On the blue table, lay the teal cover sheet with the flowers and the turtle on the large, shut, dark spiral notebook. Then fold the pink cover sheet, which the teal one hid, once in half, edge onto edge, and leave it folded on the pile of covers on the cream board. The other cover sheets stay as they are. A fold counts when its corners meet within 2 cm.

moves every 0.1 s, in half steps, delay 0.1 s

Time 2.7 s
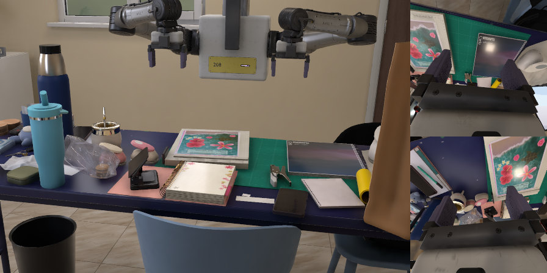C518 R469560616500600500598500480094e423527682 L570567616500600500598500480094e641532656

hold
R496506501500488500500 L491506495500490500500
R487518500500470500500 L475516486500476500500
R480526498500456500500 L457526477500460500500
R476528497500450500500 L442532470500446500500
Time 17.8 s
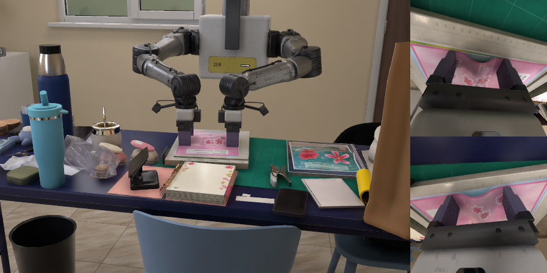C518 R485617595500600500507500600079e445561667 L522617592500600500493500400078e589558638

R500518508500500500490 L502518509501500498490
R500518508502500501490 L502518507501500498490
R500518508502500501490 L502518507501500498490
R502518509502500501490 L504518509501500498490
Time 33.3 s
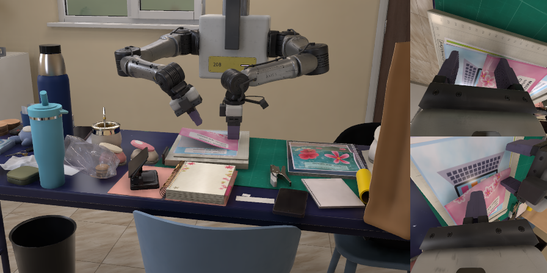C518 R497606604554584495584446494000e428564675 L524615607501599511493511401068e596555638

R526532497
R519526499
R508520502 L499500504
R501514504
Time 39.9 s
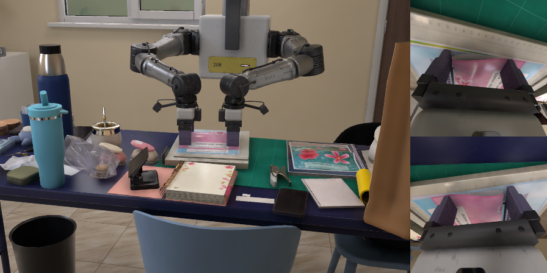C518 R485617598500600499507501600094e443560668 L523617595500600499493499400094e591556638

hold
R501514504500500500492 L501514502500500500492
L501514504
R500512506498500499489 L502514507498500499493
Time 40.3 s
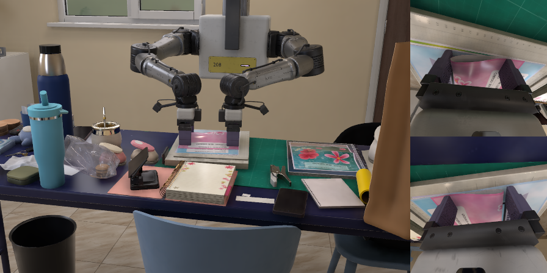C518 R485617598500600499507501600089e443560667 L523617595500600499493499400087e591557638

R502512509 L502514509
R502514509500500500494 L502514509500500500495
R502514509 L502514509
R502514509 L502514509
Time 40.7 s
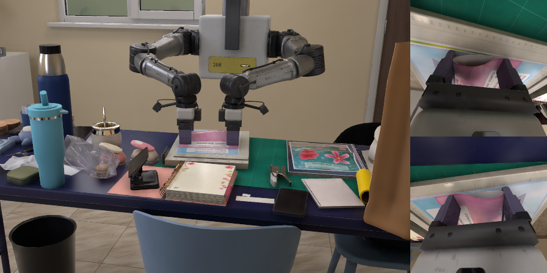C518 R485617598500600499507501600079e442560668 L523617596499600499493499400078e592557638

R501514511 L501514511
R501514511 L503514511
R501514511
hold
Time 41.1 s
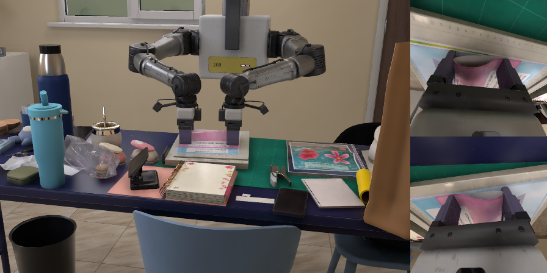C518 R485617599500600499507501600077e442560668 L523617596499600499493499400077e593557638

hold
R502504507 L502504507
hold
R500504506 L500504506
hold
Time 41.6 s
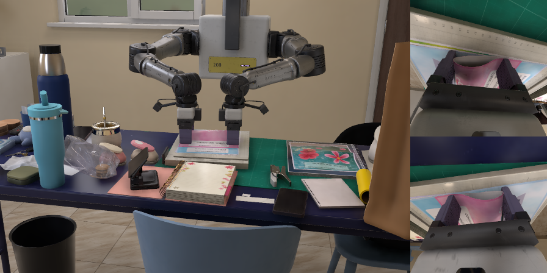C518 R485617599500600499507501600077e442560668 L523617597500600499493499400077e593557638

hold
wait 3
R499510502 L499510502
R499516502500500500496 L501516502500500500496
L501518502
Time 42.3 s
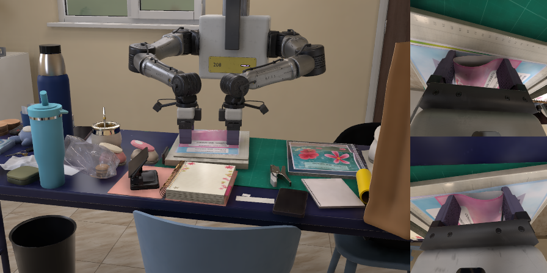C518 R485617599500600499507501600077e441560668 L523617597500600499493499400077e593557638

R501518504
hold
hold
hold
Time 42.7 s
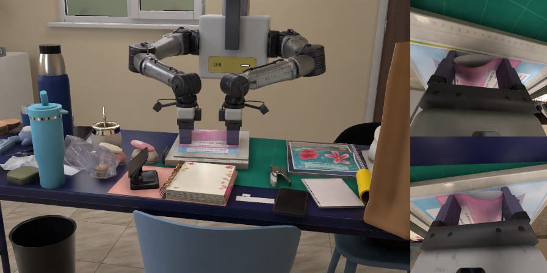C518 R485617599500600499507501600076e441560668 L523617597500600499493499400076e593557638

hold
L501518504
R500516506
L501518504
R501516504502500501504 L501518504500498500504
R501514504508500500500 L501516504507498498500
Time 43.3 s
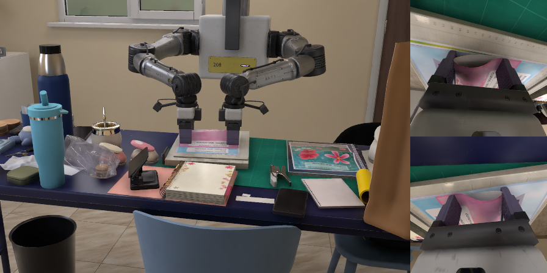C518 R485617599500600499507501600075e441560668 L523617597499600499493499400075e593557638

R500512506513500500510 L501512504513500498509
R502510509515498498500 L502510509515500498500
R501510511517498499514 L503510511515500498508
R501508511519500499500 L503510511519500499500
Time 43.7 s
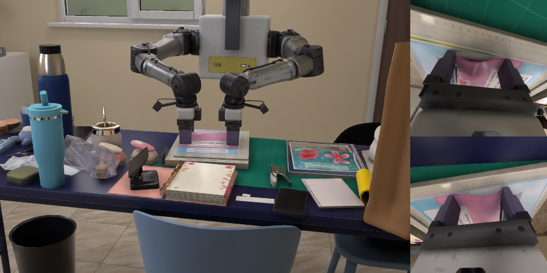C518 R485617599501600505507495600083e444560667 L523617597500600505493505400084e591557638

R501508511521500500500 L501508511521500498500
R500506513525500499500 L502506513526500497500
R500504513530500498500 L502504513530500498500
R500504513532500499500 L503504511532500497500
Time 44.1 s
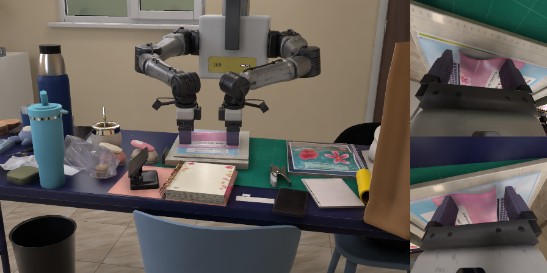C518 R485615600501599516507484598089e449560666 L523615597501599516494516402089e588558638

R500504513530500498500 L503504511530502496500
R502508513521500498500 L502508513521502498500
hold
hold
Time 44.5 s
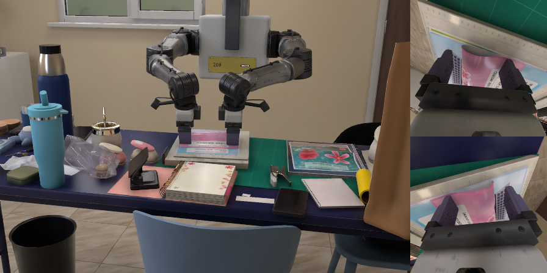C518 R485613599503595532507468595089e459561663 L523613597502595531493531405088e581560639

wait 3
R502516515506500500491 L502516515506500500492
hold
hold
R502514515
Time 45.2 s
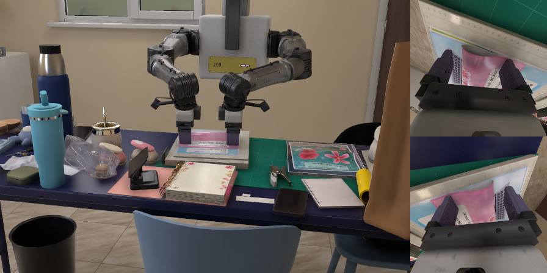C518 R485613599503595532507468594084e460561663 L523613597501595532494532405088e581560639

R502512515506498500491 L502514513506500500489
R501514511 L503514511
R501512504504500501491 L503514505504500499490
R502514501 L502514501
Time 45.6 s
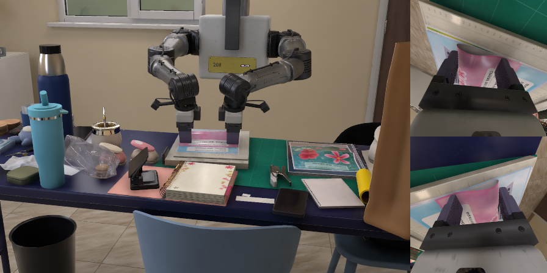C518 R485614600503594533506467594066e461561663 L523614597501595533493533406067e581560639

R500512500 L501514498
R501514498 L501514496
R500516494502500499505 L502516494502500499505
R499518496500500500500 L501518496501500498500
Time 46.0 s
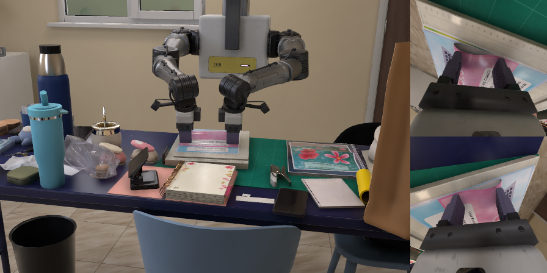C518 R485614599502594533507467594060e465561662 L523614596502594533494533406060e578560639

R501520502493500502509 L503520503494500498509
R502520509489500501500 L504522507489500501500
R500522513487500500506 L503522511487502500510e526498495
R502522513487500500500e452500509 L503522511487502500500e526496497
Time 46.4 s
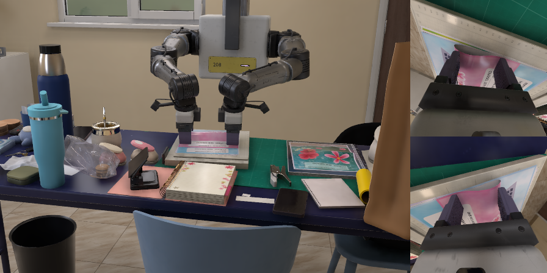C518 R485614597502596527507473596067e461561663 L523614595501596527494527404067e581560639

R502522513489500501500 L503522511489500501500
R502522513489500501500 L503522511489500501500
R502522513489500501500 L503522511487500500500
R502520513492500500500 L502520513492500500500
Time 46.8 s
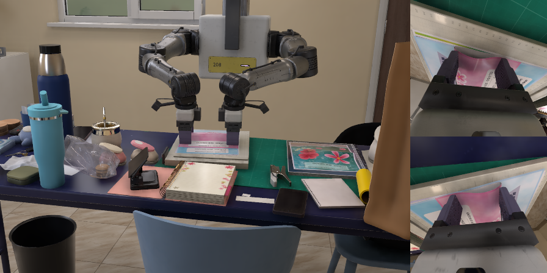C518 R485616598501599515507485599072e450560665 L523615595501599515493515401070e587558638

L503518511
R500516513504498501497
R502516513504498501509
hold
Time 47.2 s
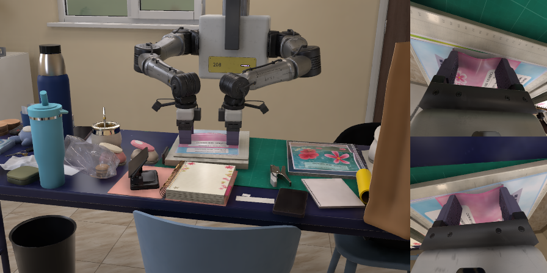C518 R485616598501600510507490599072e447560666 L523616596500600510494510401071e589558638

R501516511504500499500
hold
hold
L503516511
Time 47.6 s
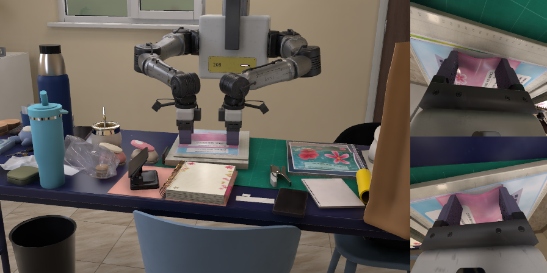C518 R485616598501600510507490599071e447560666 L523616596500600510493510401071e589558638

hold
hold
R502516513504500501503 L503516511502500499503
R502516513502500501506 L503518511500500500506
R501516511500500500500
